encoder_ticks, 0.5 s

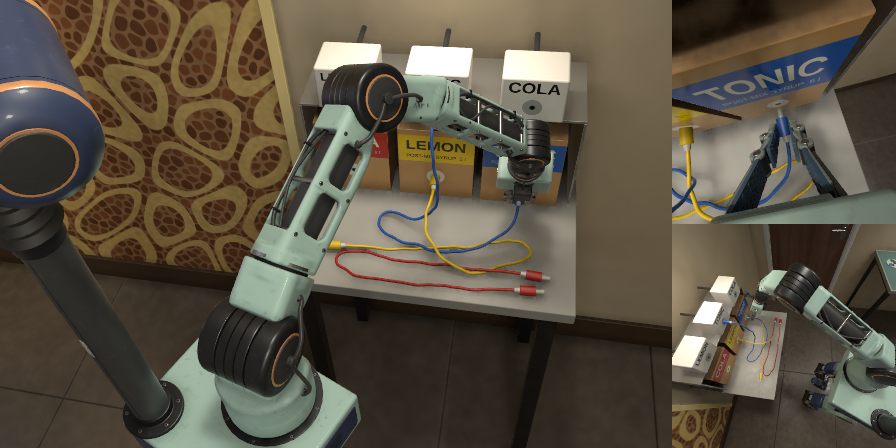R joints -8 58 -32 84 71 41 -85, 697 -82 898, 39 17 -90, 39 -92 0, 19. Torso joints 419. Base. Camera -242 -425 1960, 49 44 -75, 58 -81 -10
1962,2705,1685,3005,2857,2511,1085,19,419,0,0,2048

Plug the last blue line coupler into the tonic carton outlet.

1954,2719,1673,2980,2836,2520,1118,0,419,0,0,2048
